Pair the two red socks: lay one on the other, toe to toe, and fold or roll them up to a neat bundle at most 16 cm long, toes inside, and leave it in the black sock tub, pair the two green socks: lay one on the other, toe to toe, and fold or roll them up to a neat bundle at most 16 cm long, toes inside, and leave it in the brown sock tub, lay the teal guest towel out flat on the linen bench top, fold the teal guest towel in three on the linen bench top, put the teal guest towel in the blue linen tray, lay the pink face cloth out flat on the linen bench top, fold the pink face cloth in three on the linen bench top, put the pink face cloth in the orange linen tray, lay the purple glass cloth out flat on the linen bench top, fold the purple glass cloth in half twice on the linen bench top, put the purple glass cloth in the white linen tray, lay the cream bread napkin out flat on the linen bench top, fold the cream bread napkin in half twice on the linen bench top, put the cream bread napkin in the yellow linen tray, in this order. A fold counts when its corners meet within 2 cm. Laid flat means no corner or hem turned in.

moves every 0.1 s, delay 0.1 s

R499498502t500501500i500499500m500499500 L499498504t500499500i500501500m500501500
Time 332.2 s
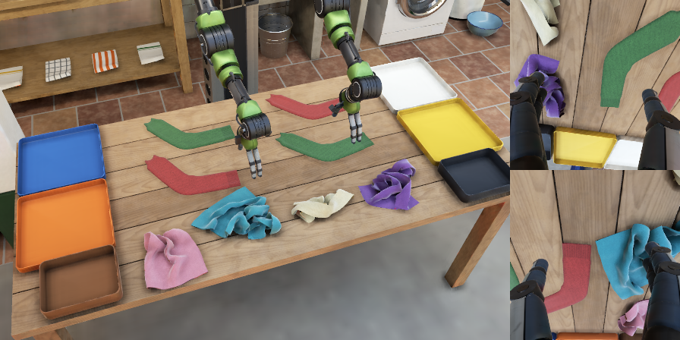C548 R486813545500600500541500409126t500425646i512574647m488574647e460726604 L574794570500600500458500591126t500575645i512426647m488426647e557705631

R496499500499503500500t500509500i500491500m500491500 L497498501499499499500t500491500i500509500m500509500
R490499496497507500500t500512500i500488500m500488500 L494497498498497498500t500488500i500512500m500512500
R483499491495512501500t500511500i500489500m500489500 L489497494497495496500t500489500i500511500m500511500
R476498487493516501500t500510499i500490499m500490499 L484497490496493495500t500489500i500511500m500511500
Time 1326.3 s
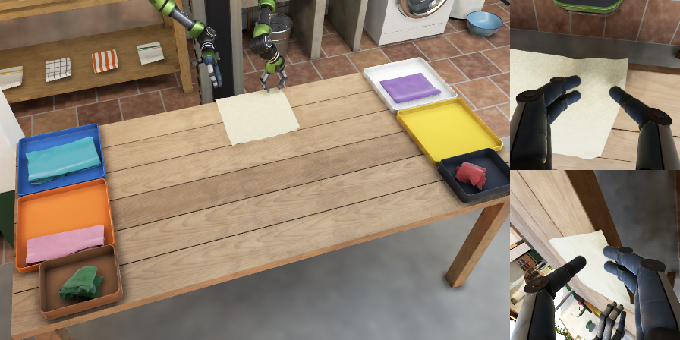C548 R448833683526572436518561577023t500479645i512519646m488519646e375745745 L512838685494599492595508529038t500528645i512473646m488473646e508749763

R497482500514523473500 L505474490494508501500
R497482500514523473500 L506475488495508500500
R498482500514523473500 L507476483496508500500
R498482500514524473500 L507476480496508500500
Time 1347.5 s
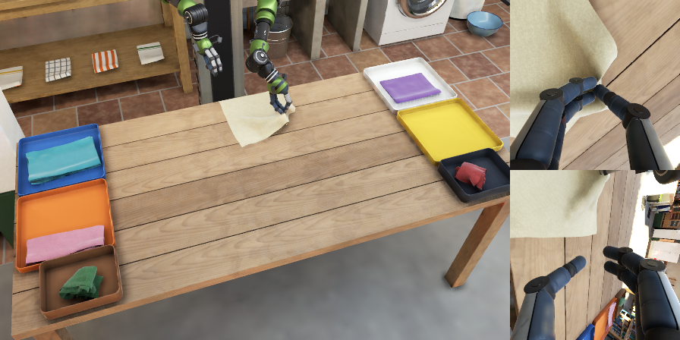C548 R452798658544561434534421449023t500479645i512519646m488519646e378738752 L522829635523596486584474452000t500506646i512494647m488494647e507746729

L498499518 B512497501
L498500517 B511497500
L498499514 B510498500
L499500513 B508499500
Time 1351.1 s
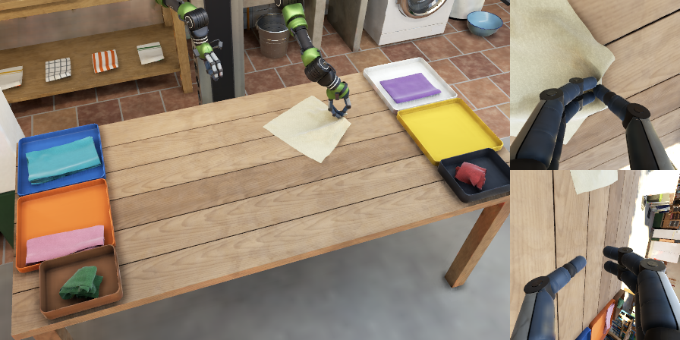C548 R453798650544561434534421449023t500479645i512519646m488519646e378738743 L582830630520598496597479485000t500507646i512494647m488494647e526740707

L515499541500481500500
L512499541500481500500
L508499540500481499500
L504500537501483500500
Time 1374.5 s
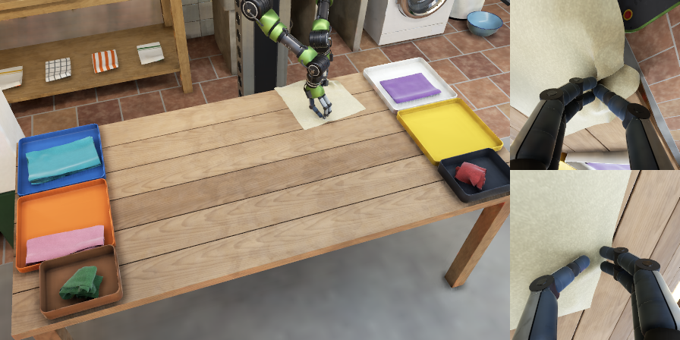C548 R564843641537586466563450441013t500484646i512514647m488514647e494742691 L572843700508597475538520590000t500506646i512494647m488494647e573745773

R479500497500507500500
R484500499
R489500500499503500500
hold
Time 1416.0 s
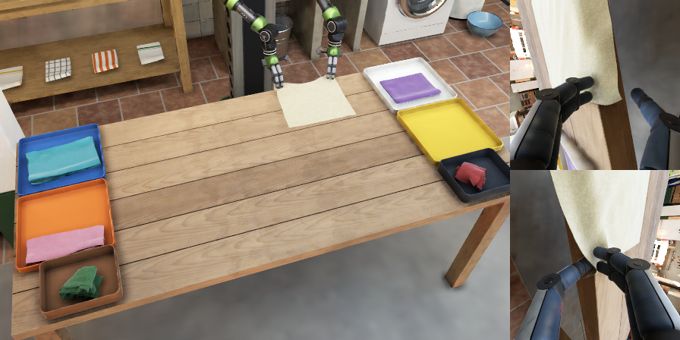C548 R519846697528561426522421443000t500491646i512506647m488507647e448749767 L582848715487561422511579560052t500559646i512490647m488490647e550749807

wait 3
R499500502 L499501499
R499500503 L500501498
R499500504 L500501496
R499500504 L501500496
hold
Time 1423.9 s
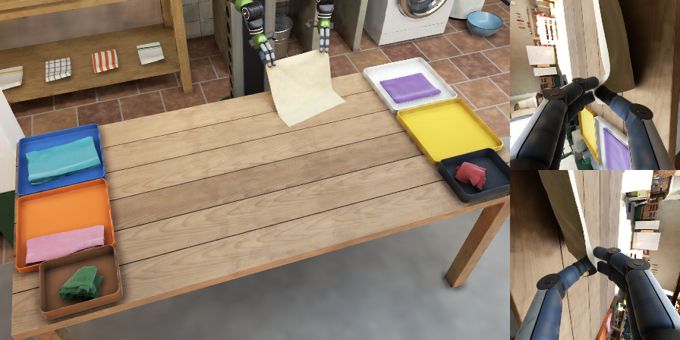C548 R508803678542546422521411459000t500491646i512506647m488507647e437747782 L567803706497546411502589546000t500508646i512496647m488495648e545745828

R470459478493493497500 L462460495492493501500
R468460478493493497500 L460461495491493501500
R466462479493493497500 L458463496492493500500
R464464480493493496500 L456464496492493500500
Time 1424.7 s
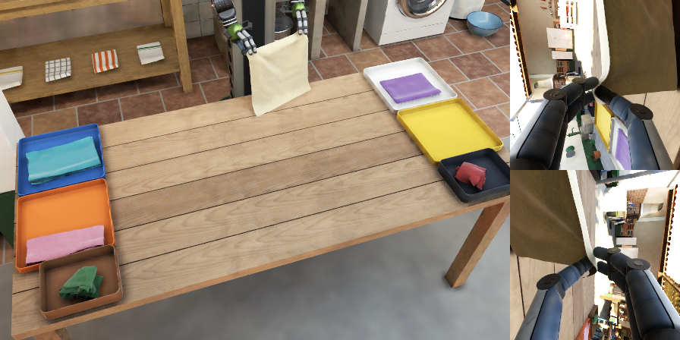C548 R487778664558531425518405475000t500491646i512506647m488507647e445746788 L541779703512532406496595531000t500508646i512497647m488496648e563743832

R463474486495493497500 L453475501494493499500
R465477487496493497500 L455477501494494499500
R467480490496494497500 L458481502495494500500
R470483492497495497500 L462484502496495500500
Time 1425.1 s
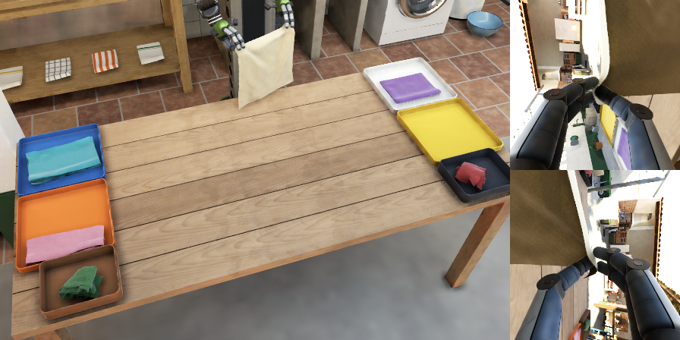C548 R475770660565525429517403481000t500492646i512506647m488507647e450748782 L526771702520525405495597525000t500508646i512497647m488496648e567746822

R475486494497496498500 L469487503497496500500
R481489496498497499500 L475490503497497500500
R486493497498498499500 L482493502498497500500
R491495498 L487495502
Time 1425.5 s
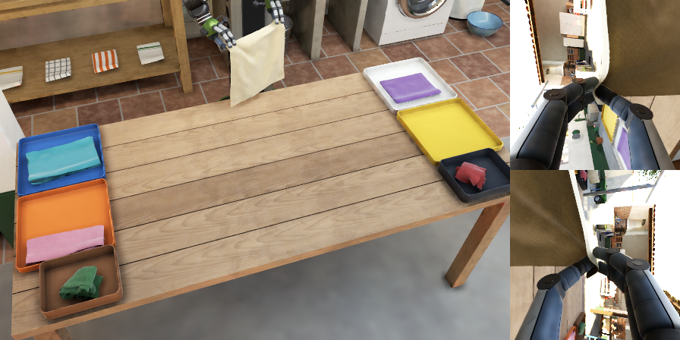C548 R468766657569522431515402484000t500492645i512505647m488506647e451748777 L517767703524522406494598521000t500508646i512497647m488496648e564747813

R495497500499499500500
hold
hold
R500499501
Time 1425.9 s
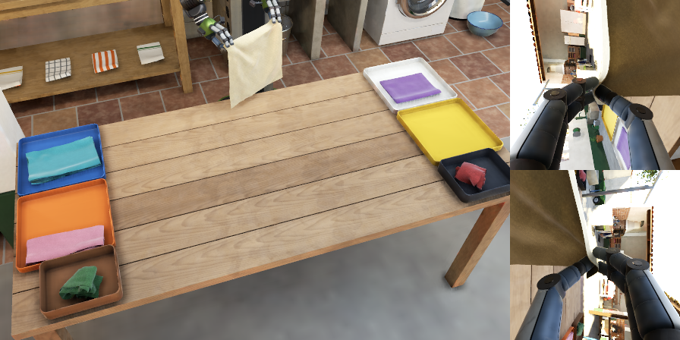C548 R466765657570521432515402485000t500492645i512505647m488506647e451748775 L514766703526521406494598520000t500508646i512497647m488496648e563748811

hold
hold
hold
hold
L501500502
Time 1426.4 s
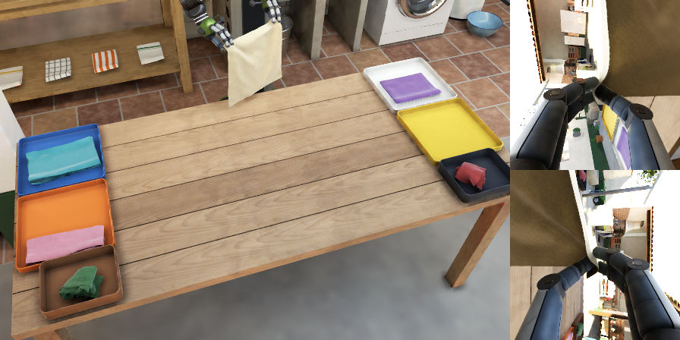C548 R466765657570521432515402485000t500492645i512505647m488506647e451748775 L514766703526521406494598520000t500508646i512497647m488496648e563748811

R501498502
hold
hold
hold
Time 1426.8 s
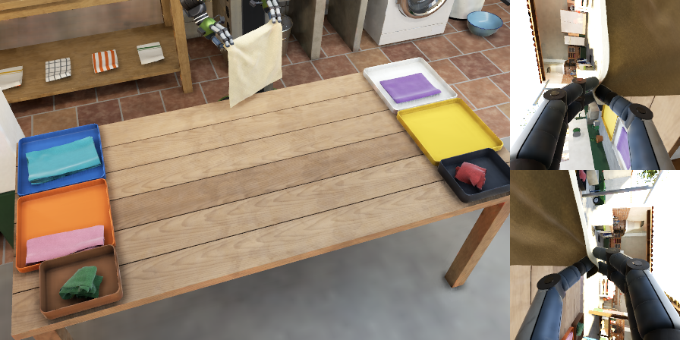C548 R466765657570521432515402485000t500492645i512505647m488506647e451748775 L514766703526521406494598520000t500508646i512497647m488496648e563748811

R500500501
hold
hold
R500499501
hold
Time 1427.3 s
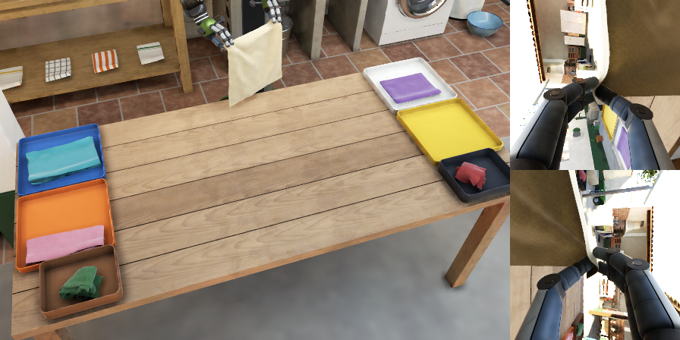C548 R466765657570521432515402485000t500492645i512505647m488506647e451748775 L514766703526521406494598520000t500508646i512497647m488496648e563748811

hold
B501498502
B501494509
B501489518
B501483526
B501478534
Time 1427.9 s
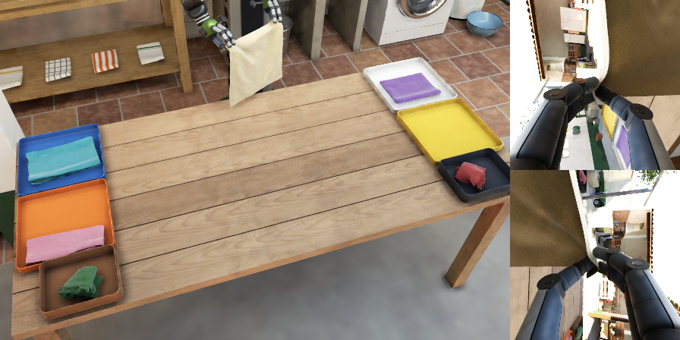C548 R468765655572521434516402486000t500492645i512505647m488506647e449748773 L515766702528521406493598520000t500508646i512497647m488496648e560748812

B502473542
B503468550
B504463557
B504460563
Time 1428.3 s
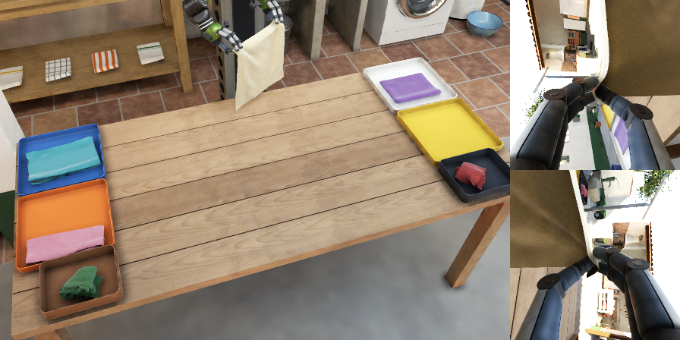C548 R476765648579521443517402488000t500492645i512505647m488506647e443748763 L517766701540521411491598519000t500508646i512497647m488496648e548748815

B504457568
B505454572
B506451575
B506450578
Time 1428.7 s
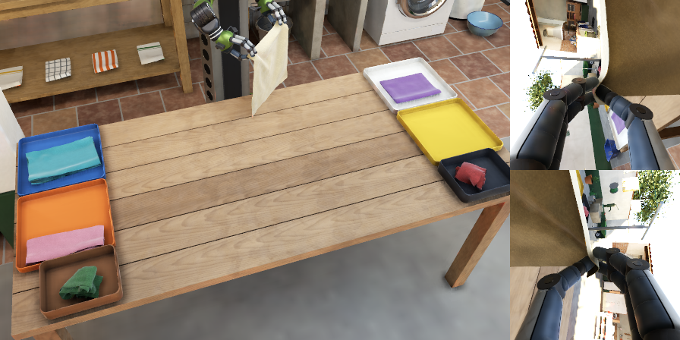C548 R491765639589521460519402492000t500492645i512505647m488506647e435748744 L520766699557521421487598517000t500508646i512497647m488496648e528748817

B506449581
B506448581
B506448581
B506449580
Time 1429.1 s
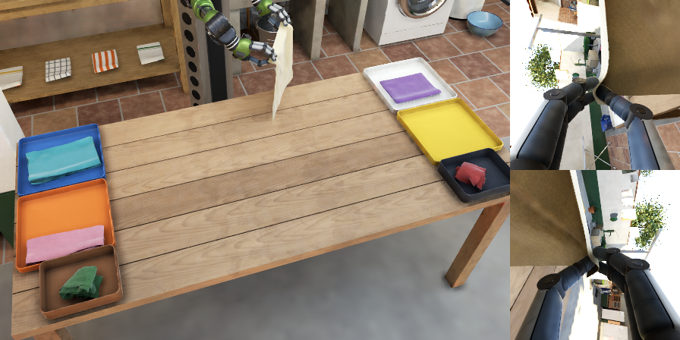C548 R511765632596521483521402497000t500492645i512505647m488506647e431748721 L524766698575521437483598513000t500509646i512497647m488496648e503748814

B506451578
B506453574
B505455570
B504458566
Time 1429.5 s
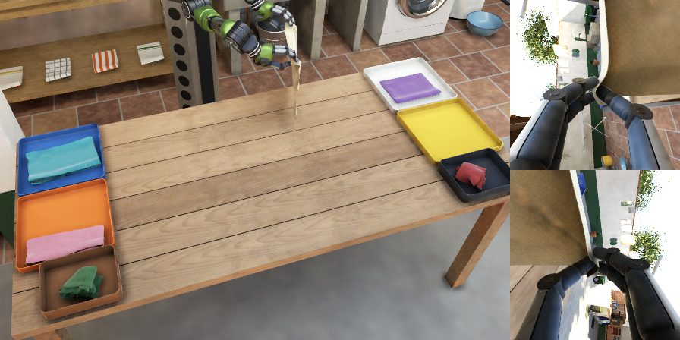C548 R531765631598521507521402502000t500492645i512505647m488506647e433748698 L529766697588521457481598509000t500509646i512497647m488496648e481748806

B504461560
B504465554
B503470547
B502475539
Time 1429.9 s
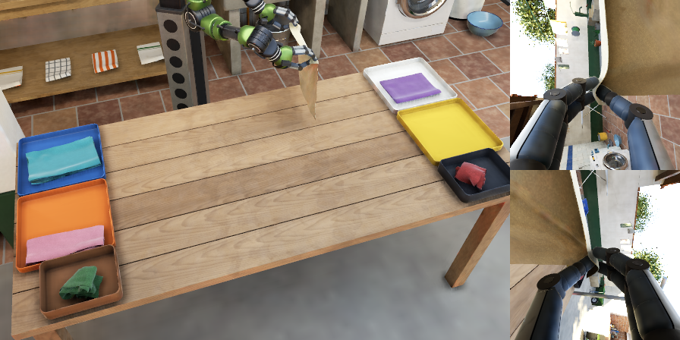C548 R548765633595521525520402505000t500492645i512505647m488506647e438748680 L533766698594521474479598505000t500509646i512497647m488496648e465748795

R500499503500500500500 B501480531
B501486523
B500492514
B500497506
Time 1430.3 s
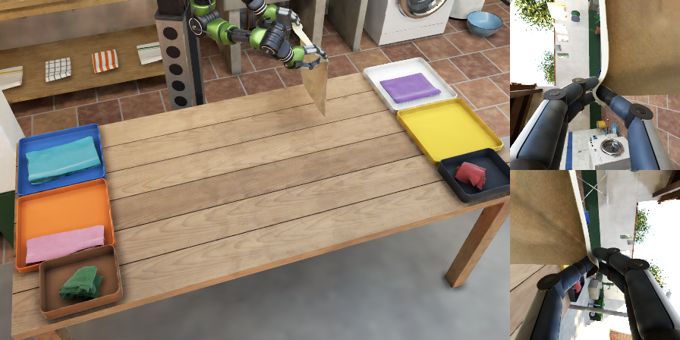C548 R556765635592521534520402507000t500492645i512505647m488506647e442748672 L535766698596521483479598503000t500509646i512497647m488496648e458748789

hold
hold
hold
hold
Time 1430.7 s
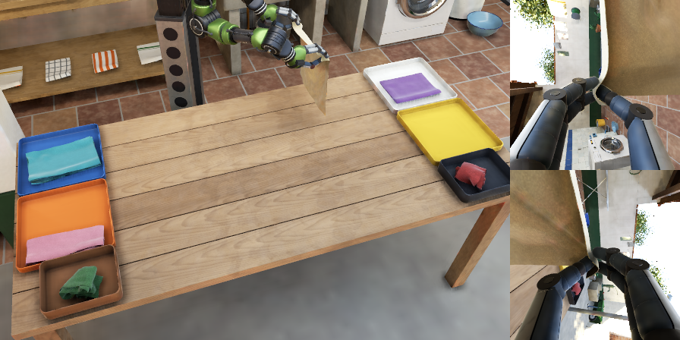C548 R557765636591521535520402508000t500492645i512505647m488506647e443748671 L535766699596521485479598503000t500509646i512497647m488496648e457748788

hold
hold
hold
hold
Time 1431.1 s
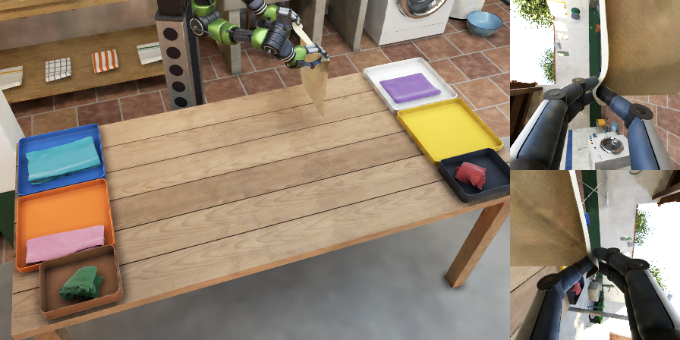C548 R557765636591521535520402507000t500492645i512505647m488506647e443748671 L535766699596521484479598503000t500509646i512497647m488496648e457748788

hold
hold
hold
hold
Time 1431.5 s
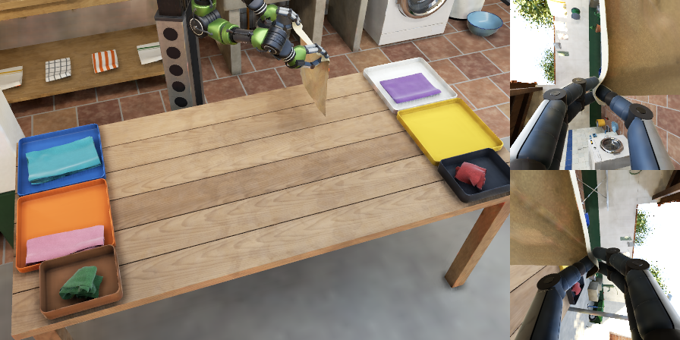C548 R557765636591521535520402507000t500492645i512505647m488506647e443748671 L535766699596521484479598503000t500509646i512497647m488496648e457748788

R497503499 L500504499
R496508497500501500500 L501508497500501500500
R495513496500502500500 L502513496500502499500
R496517495500503500500 L503517495
R501521495 L505521495501502500500
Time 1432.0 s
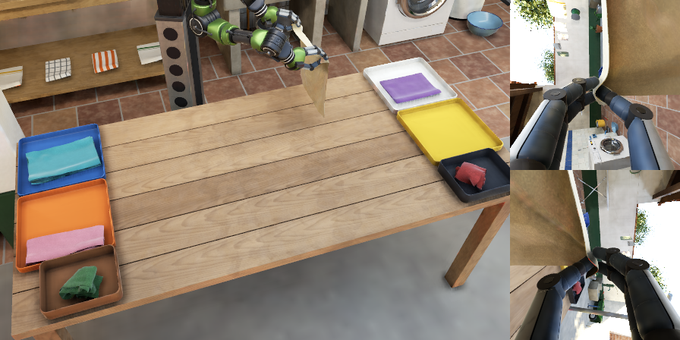C548 R556767635591521535520402507000t500492645i512505647m488506647e443748672 L536769698596521484479598503000t500509646i512497647m488496648e457748788

R507523497499501501500 L509524496501501502500
R514525500499501502500 L515526499501501503500
R520525503499500503500 L521526502500501503500
R524525505499500504500 L524526506500500504500
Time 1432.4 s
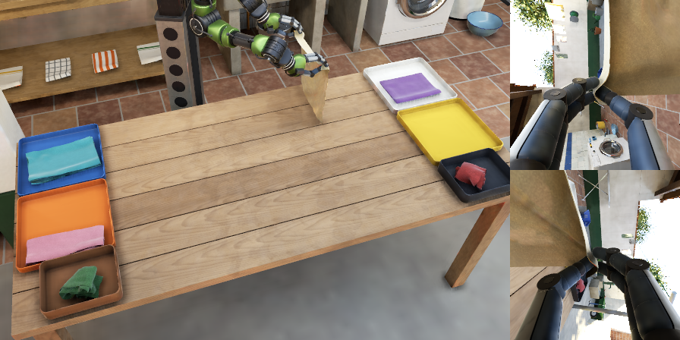C548 R558774634592522533520402507000t500492645i512505647m488506647e443749671 L539776697596522483478598504000t500508646i512497647m488496648e457748786

R527523507498500504500 L527524508501500504500
R528521509498500504500 L528522509501500504500
R529520510498500504500 L529520510501500504500
R529520510499500504500 L529520511500500504500
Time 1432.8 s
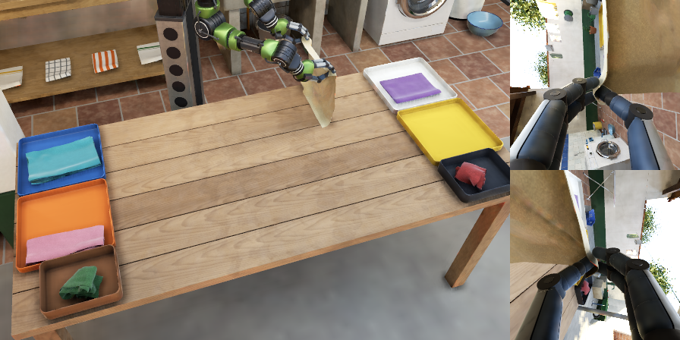C548 R567782636591526533524403509000t500492645i512505647m488506647e448749667 L547784698595526483474596505000t500508646i512497647m488496648e457748783

R529520510499501504500 L529520511501500504500
R529520510498501504500 L530520510501500504500
R528521510498500504500 L530521510501500504500
R528521510498500504500 L529522510501500504500
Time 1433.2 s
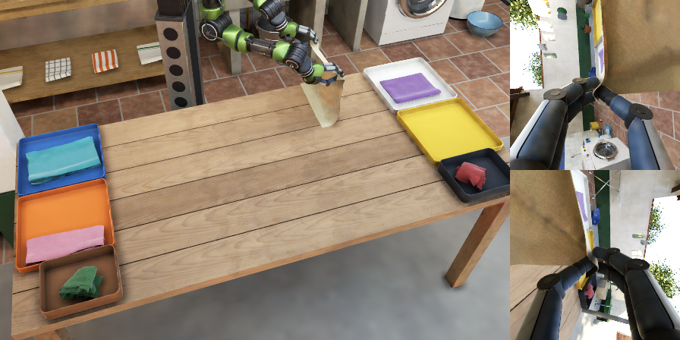C548 R576789639590530532529405510000t500492645i512505647m488506647e455749663 L557791702594530483470595506000t500508646i512497647m488496648e459749779

R527522510498500505500 L528522510501500504500
R527522510498500505500 L527523510501500505500
R527522510498500505500 L526523509501500505500
R527523509498500505500 L526523509501500506500
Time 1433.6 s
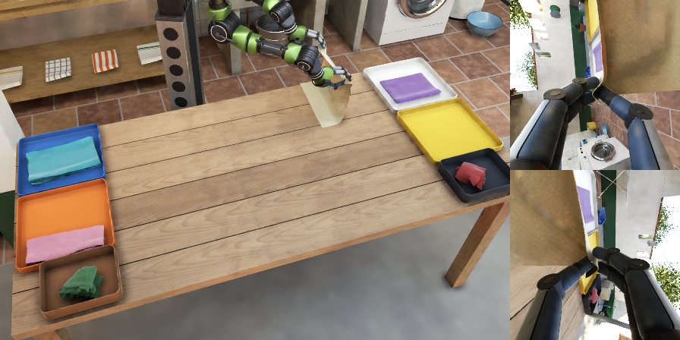C548 R586797642588535531533406512000t500492645i512505647m488506647e463748660 L567798705592535483466594507000t500508646i512497647m488496648e462749775

R527523509498500505500 L526523509501500506500
R527524509498500506500 L526524509501500506500
R526524509498500506500 L526524509501500506500
R523522508498500505500 L523521508501500505500
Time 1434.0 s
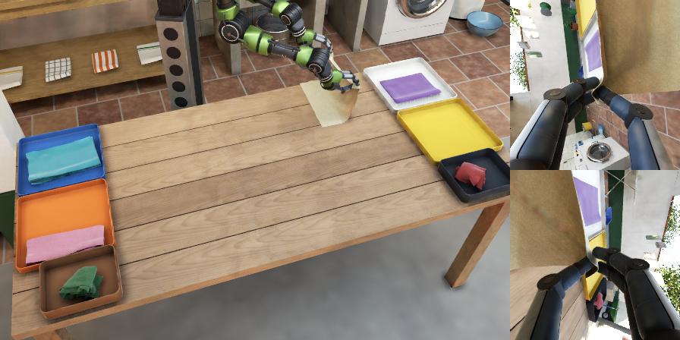C548 R595805645586541531538409514000t500492645i512505647m488506647e474745657 L575806707590541483460591508000t500508646i512497647m488496648e468748770

R518519507498500505500 L519517507501500505500
R514515506499500504500 L515513506
R511511505499500504500 L512510505500500503500
R508508504 L508509504500500503500
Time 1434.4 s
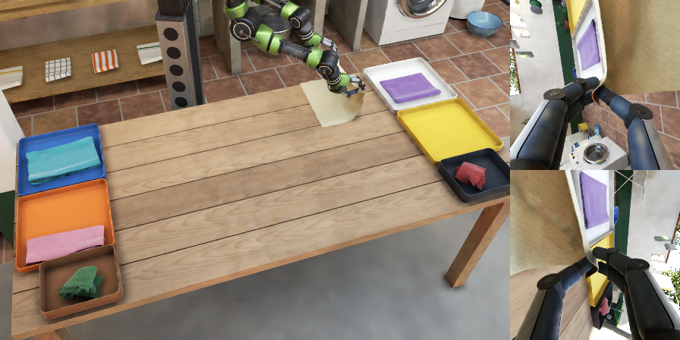C548 R602812647584546530543411515000t500492645i512505647m488506647e484742656 L582813710587546484455589509000t500508646i512497647m488496648e474748766

R506506503499500502500 L506506503
hold
R502501501
hold
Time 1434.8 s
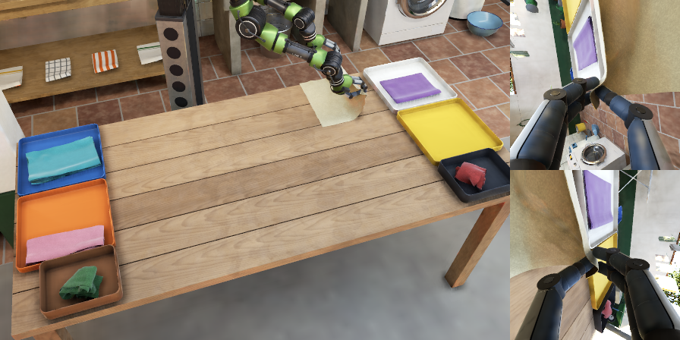C548 R604815648583548530545412516000t500492645i512505647m488506647e488740655 L585815711586548484453588509000t500508646i512497647m488496648e477747765

hold
hold
hold
hold
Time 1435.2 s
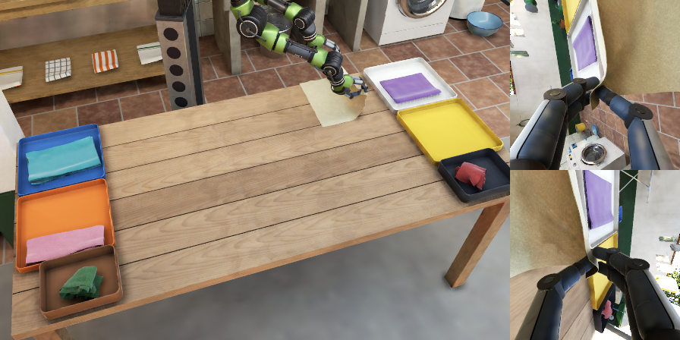C548 R604815648582548529546412516000t500492645i512505647m488506647e489740655 L585816711586548484453588509000t500508646i512497647m488496648e477747765

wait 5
L499500501
hold
hold
hold
hold
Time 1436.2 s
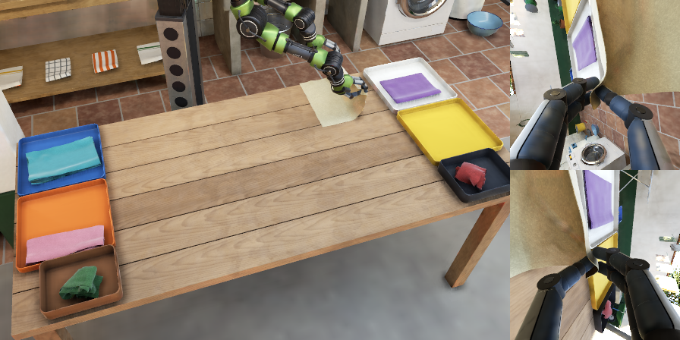C548 R604815648582548529546413516000t500492645i512505647m488506647e489740655 L585816711586548484453588509000t500508646i512497647m488496648e477747765

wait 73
R498499500 L498499500
R493501498500500501500 L494501499501500501500
R486504496499500502500 L488503497501500503500
R478507492498500504500 L480506494501500504500
R472511490498500505500 L474509493501500506500
R468513488498500506500 L471513492501500506500
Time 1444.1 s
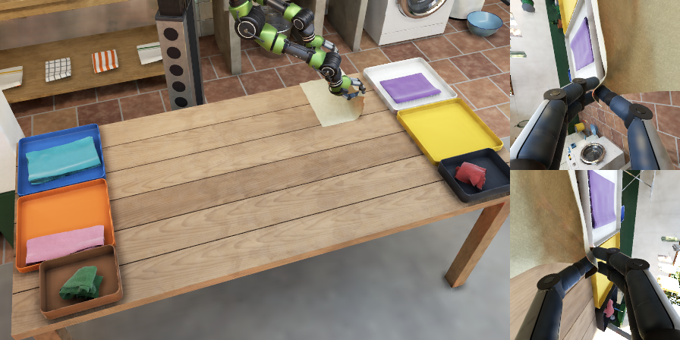C548 R601816646581550529547414517000t500492645i512505647m488506647e486741655 L582817710585550484451586509000t500508646i512497647m488496648e476747765

R466516488498500507500 L471516492501500507500
R467518489497500507500 L471518492501500508500
R468520490497500508500 L472519492502500508500
R469521492497501508500 L472520492502500508500
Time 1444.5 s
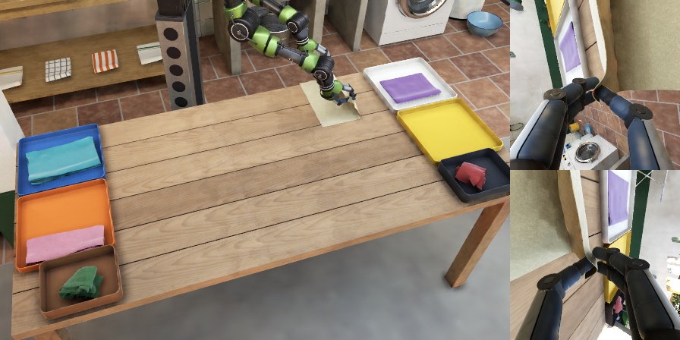C548 R591821642577557528553418519000t500492645i512505647m488506647e481743656 L573822707581557485444582510000t500508646i512497647m488496648e474747765

R469521492497500507500 L473521492502500508500
R469521492498500507500 L473522493501500508500
R469522492498500507500 L473523493501500507500
R471521492498500507500 L475522494501500507500
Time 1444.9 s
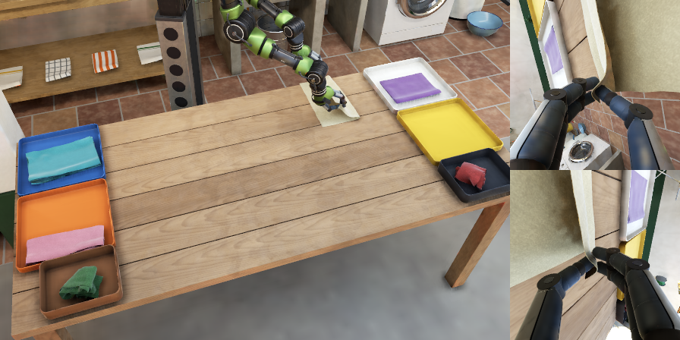C548 R581828639573564526560423522000t500492645i512505647m488506647e477744656 L564829704576564486437577512000t500508646i512497647m488496648e474747764

R475520493498500506500 L477520494501500506500
R479517495498500505500 L482517496501500505500
R484513496 L486514497501501504500
R489508498499500502500 L491508498
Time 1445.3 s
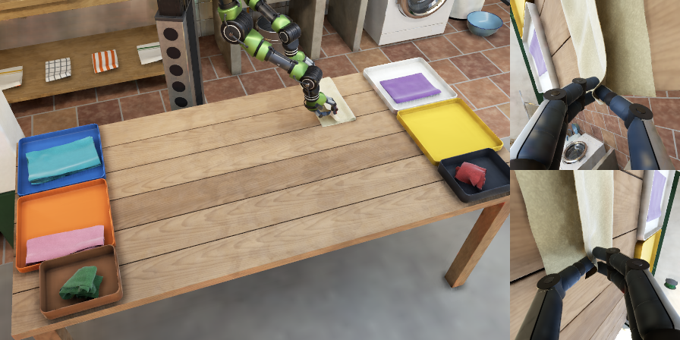C548 R573835637568569525565428523000t500492645i512505647m488506647e475745656 L557836701571569487432572512000t500508646i512497647m488496648e475747762

R494504499
hold
hold
hold
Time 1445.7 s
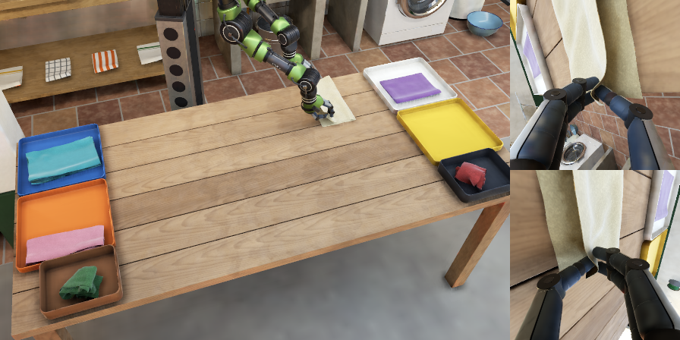C548 R570838636567570524566429524000t500493645i512505647m488506647e474745656 L555838701570571487431571513000t500508646i512497647m488496648e475747761

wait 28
R497500500 L497501501
R495501499499500501500 L495502500500500501500
R493503499 L493503499
R491504498499500502500 L491504499500500502500
R490505498 L490505498500500502500
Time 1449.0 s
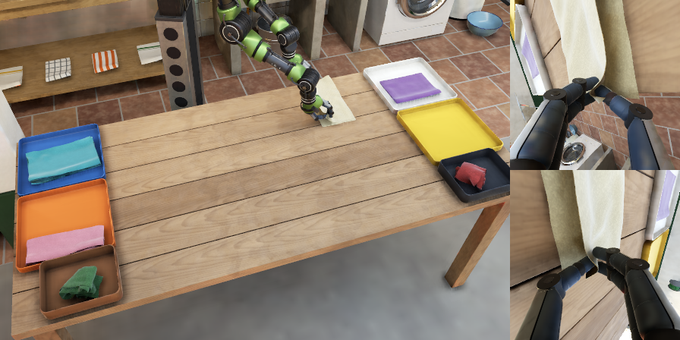C548 R569838636566571524567430524000t500493645i512505647m488506647e474745656 L554839700569571487430570513000t500508646i512497647m488496648e475747761

R490505498499500502500 L489506498500500502500
R491505498 L491505498500500502500
R493503498 L493503499
R495502499 L496502500
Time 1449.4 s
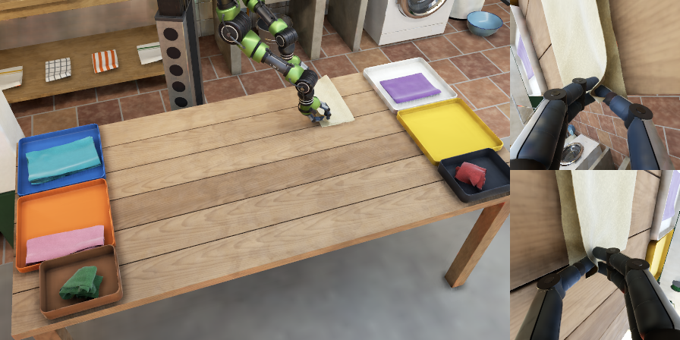C548 R566840635565573523568431524000t500493645i512505647m488506647e473745656 L551841700568573487429569513000t500508646i512497647m488496648e475747761

hold
hold
hold
hold
hold
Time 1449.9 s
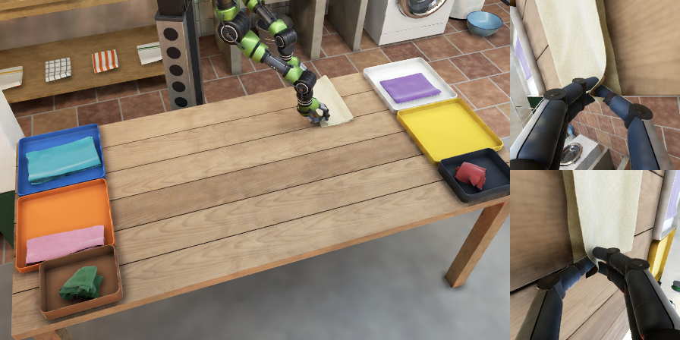C548 R565841634565573523568431525000t500493645i512505647m488506647e472746656 L550841699567573487428568513000t500508646i512497647m488496648e475747760

hold
L499499502
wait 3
Ri500495497 L500499501
R500499501t500503498i500499498m500498498 L501499502t500496497i500502498m500503497
Rt500494499i500508499m500507499 Lt500505499i500492499m500493499
Rt500488500i500513500m500512499 Lt500511500i500485500m500486499
